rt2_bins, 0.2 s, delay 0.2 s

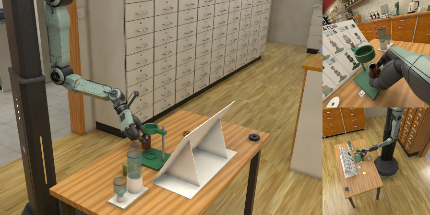R 276 -475 93, 50 -52 -69, -72 -69 0, 25, tips 19 26 149, 20 87 150, 8 54 76, -14 52 68. Base. Camera -514 -1782 884, 52 77 -38, 83 -55 2

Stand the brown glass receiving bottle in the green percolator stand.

0 129 120 127 127 128 136 233 128 128 128 128 128 128 128 128 128 128 128 128 128 128 128
